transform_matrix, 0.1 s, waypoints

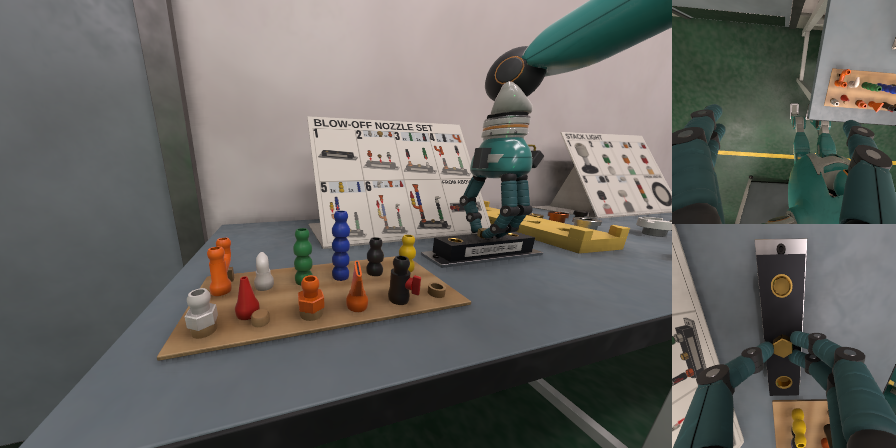R 482 -383 53, 0 0 -100, -100 -1 0, 16, tips 0 -20 145, 12 15 147, -12 12 147. L 464 246 338, 0 0 -100, 0 -100 0, 126, tips 0 75 145, 12 -74 147, -12 -74 147. Base. Head -16 15. Camera 188 -25 160, 93 -26 -26, -27 -96 0
right matrix: 0.008 -1.000 -0.003 0.482 -1.000 -0.008 0.003 -0.383 -0.003 0.003 -1.000 0.053; gripper: 0.016; thumb: 0.000 -0.020 0.145; index: 0.012 0.015 0.147; middle: -0.012 0.012 0.147
left matrix: 1.000 0.001 -0.001 0.464 0.001 -1.000 0.001 0.246 -0.001 -0.001 -1.000 0.338; gripper: 0.126; thumb: 0.000 0.075 0.145; index: 0.012 -0.074 0.147; middle: -0.012 -0.074 0.147
base: 0.000 0.000 0.000
head: -0.273 0.261

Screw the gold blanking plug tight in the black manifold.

right matrix: -0.271 -0.963 -0.002 0.482 -0.963 0.271 0.004 -0.384 -0.003 0.003 -1.000 0.052; gripper: 0.005; thumb: 0.000 -0.007 0.141; index: 0.012 0.009 0.144; middle: -0.012 0.006 0.144
left matrix: 1.000 0.001 0.000 0.464 0.001 -1.000 0.000 0.245 0.000 0.000 -1.000 0.338
base: -0.001 0.000 0.000
head: -0.272 0.254
